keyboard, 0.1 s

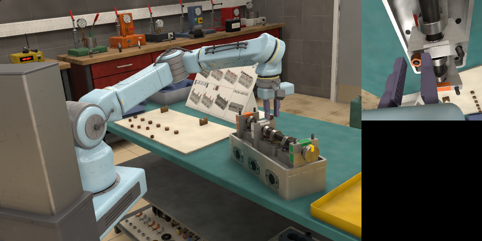R 235 368 1087, 0 100 0, -94 0 -34, 21. Base. Camera 535, -3 32 95, 100 9 0

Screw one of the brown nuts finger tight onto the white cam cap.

> a2 s1
